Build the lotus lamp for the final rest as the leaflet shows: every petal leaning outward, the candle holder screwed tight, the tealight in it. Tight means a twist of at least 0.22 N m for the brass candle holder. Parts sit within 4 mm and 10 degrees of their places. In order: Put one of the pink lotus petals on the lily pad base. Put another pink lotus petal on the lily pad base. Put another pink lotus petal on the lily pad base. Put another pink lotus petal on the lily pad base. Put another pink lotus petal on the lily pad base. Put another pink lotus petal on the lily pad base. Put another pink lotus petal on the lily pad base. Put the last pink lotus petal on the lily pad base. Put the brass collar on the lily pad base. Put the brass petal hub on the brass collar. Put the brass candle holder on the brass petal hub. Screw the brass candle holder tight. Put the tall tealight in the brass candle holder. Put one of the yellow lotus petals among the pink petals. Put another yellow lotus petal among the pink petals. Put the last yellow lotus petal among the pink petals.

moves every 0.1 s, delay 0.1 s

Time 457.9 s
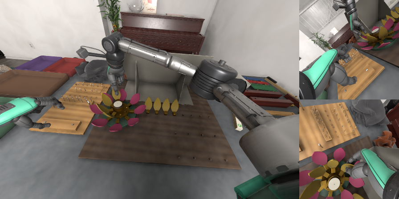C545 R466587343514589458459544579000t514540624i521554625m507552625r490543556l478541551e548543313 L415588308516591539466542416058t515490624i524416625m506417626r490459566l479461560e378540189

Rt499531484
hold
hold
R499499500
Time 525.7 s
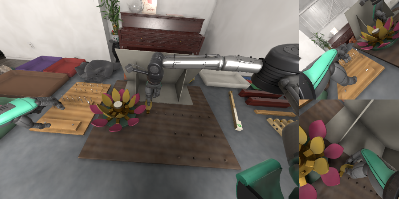C545 R506599340498591458505542591000t515540624i524553625m506555624r490540565l479539559e585529306 L415588308516591539466542416058t515490624i524416625m506417626r490459566l479461560e378540189

R500499500m499484492r500500497l501501497
R500497500r500500497l501500497
R500495500l500500498
R500494500i491484492r500500497l500500498
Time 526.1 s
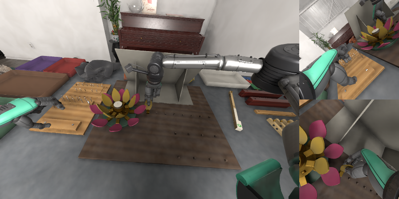C545 R506598340498591458505542591000t515540624i528551625m503553624r490540561l480539555e585529306 L415588308516591539466542416058t515490624i524416625m506417626r490459566l479461560e378540189

R500493501
R500492501i492483491r500501497l500501498
R501494500
R500494500
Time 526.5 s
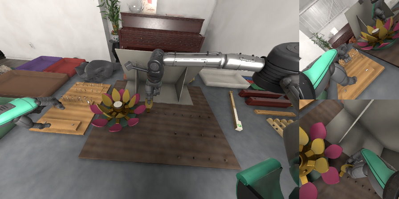C545 R506596340498591459505542591000t514540624i524553625m503553625r490541558l479540552e586528306 L415588308516591539466542416058t515490624i524416625m506417626r490459566l479461560e378540189

R500495500i495481490m502486491r500501499l500501499
R499497499
R499498499
Ri496482491m497487492r499501499l500501499
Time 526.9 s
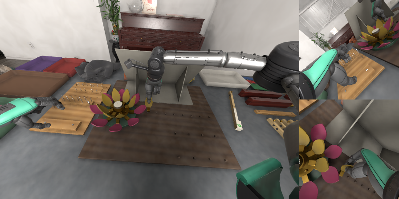C545 R506594340498591458505542591000t514540624i523552625m509554624r490542557l478541552e586528306 L415588308516591539466542416058t515490624i524416625m506417626r490459566l479461560e378540189

hold
hold
Rt509534481m501485491r500501499
R503499498499500499500
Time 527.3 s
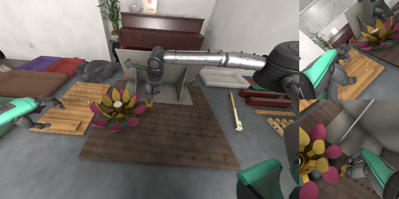C545 R506594340498591458505542591000t512541624i524552625m503554624r490542556l478542551e585528306 L415588308516591539466542416058t515490624i524416625m506417626r490459566l479461560e378540189

R509500495498500498500
R514500492497500496500
R518499489496499495500
R517499488497494495500
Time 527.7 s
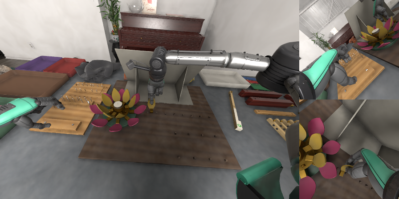C545 R510594337502589455507544589000t513541624i524552625m506555624r490543556l478542551e587528305 L415588308516591539466542416058t515490624i524416625m506417626r490459566l479461560e378540189

R510499489498488497500
R504499491499484499500e505497497
R500498491500483500500
R500498491500483500500
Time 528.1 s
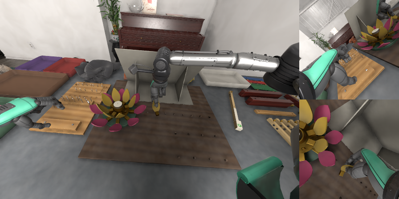C545 R515593332513588455492546588000t513541624i524552625m506555624r490543556l478542551e590527303 L415588308516591539466542416058t515490624i524416625m506417626r490459566l479461560e378540189

R500498490500483500500
R500498489500483500500t509534482i495482491m499485492
R500498490500483500500
R500498491499483500500
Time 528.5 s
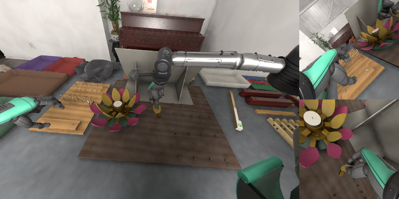C545 R515592328524588460469546583000t514541624i524552625m506555624r490543556l478542551e592527302 L415588308516591539466542416058t515490624i524416625m506417626r490459566l479461560e378540189

R501498490499484500500
R501497490500484500500
R502497491500483501500e505497496
R501497492500483501500
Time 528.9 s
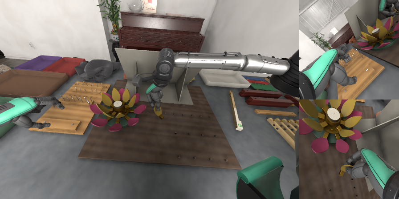C545 R516592324534588468447546571000t514541624i524552625m506555625r490543556l478542551e595527301 L415588308516591539466542416058t515490624i524416625m506417626r490459566l479461560e378540189

R499497492500483500500
R498497491500483500500
R498496491500483500500
R498497491500483500500
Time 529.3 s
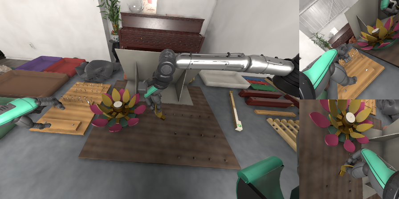C545 R516591321541589477432546557000t514541624i524552625m506555624r490543556l478542551e595527300 L415588308516591539466542416058t515490624i524416625m506417626r490459566l479461560e378540189

R498497490499483500500t510534481
R498497490499484500500
R499496491500484500500
R499496491500483500500
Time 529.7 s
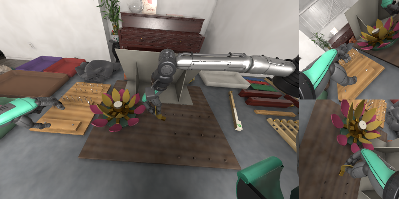C545 R515590318545588488420546538000t514541624i524552625m506555624r490543556l478542551e595528300 L415588308516591539466542416058t515490624i524416625m506417626r490459566l479461560e378540189

R499497492500483500500e501497499
R498497492500483500500e500496500
R498497491500483500500 Le500501500
R498498492500483500500
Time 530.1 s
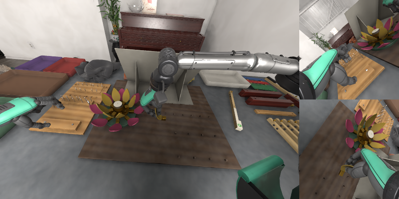C545 R514588314547588500413546516000t514541624i524552625m506555624r490543556l478542551e596525300 L415587308516591539466542416058t515490624i524416625m506417626r490459566l479461560e378540189

R498495492500483501500
R499498491499483500500
R499496492500484500500
R498496493500484500500i495481490
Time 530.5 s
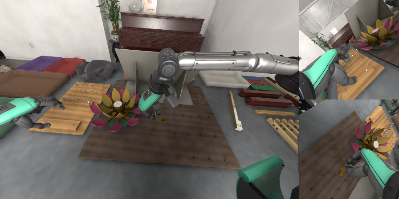C545 R513587311545588513412546491000t514541624i524552625m506555624r490543556l478542551e595526300 L415588308516591539466542416058t515490624i524416625m506417626r490459566l479461560e378540189

R498495494500483500500
R498494494500483500500
R499495495500483500500
R498495496500483500500
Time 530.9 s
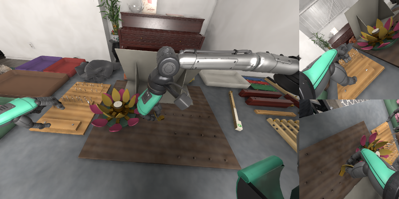C545 R512585309540588523416546471000t514541624i522553625m506554624r490543556l478542551e595526300 L415588308516591539466542416058t515490624i524416625m506417626r490459566l479461560e378540189

R497494495500483500500
R497494496500483500500
R498495496499483500500
R498495496500484500500
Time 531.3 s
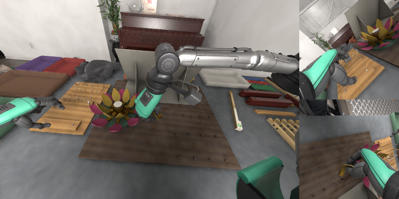C545 R511583308533589533426546450000t514541624i522553625m506554624r490543556l478542551e594526301 L415588308516591539466542416058t515490624i524416625m506417626r490459566l479461560e378540189

R498495496500484500500
R497495496500483500500e496497502
R497494496500483500500e496495501
R498494496500483499500
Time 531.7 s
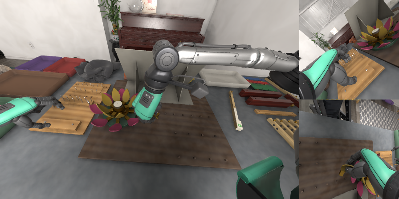C545 R509580306523589540441546433000t514541624i522553625m506554624r490543556l478542551e593526301 L415588308516591539466542416058t515490624i524416625m506417626r490459566l479461560e378540189

R498494496500483500500
R498496497500483500500
R498496500500483500500
R498497502500484500500
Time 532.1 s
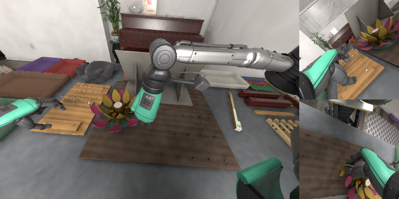C545 R508579306512588545460546421000t514541624i522553625m506554624r490543556l478542551e591526303 L414589309516591539466542416058t515490624i524416625m506417626r490459566l479461560e378541190

R498498502500484500500
R497499502500483500500
R497499503500483500500e495499503
R497499504500483500500e495497502
